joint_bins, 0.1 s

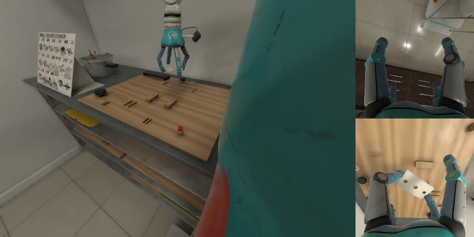R joints 35 91 -42 106 91 -79 -24, 383 -495 162, 0 0 -100, 67 74 0, 64, tips 0 -38 123, 76 0 122, 0 39 123, -85 0 118. L joints 61 81 -70 139 -98 79 -48, 301 298 151, 0 0 -100, -50 -87 0, 126, tips 0 73 123, 73 0 123, 0 -73 123, -73 0 123. Torso joints 508. Base. Head -60 38. Camera 119 -75 294, 39 -68 -62, -87 -50 0

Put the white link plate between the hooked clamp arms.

127 130 129 124 130 129 111 99 128 128 128 128 128 128 128 128 128 128 128 128 128 128 128 128 128 128 128 255 128 128 128 128 128 128 128 128 128 128 128 128 128 128 128 128 128 128
